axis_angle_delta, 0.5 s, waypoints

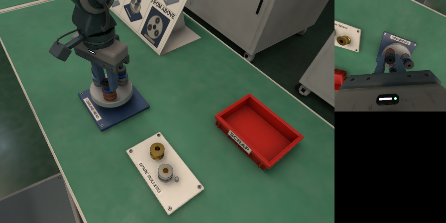R 486 0 114, 0 0 -100, -51 86 0, 27. Base. Camera 398 -412 528, 33 51 -79, 87 -48 5

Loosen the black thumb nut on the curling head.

position: 0.0 0.0 0.1; rotation: 0.00 0.00 1.00 24.8; gripper: 2.3
base: 0.0 0.0 0.0
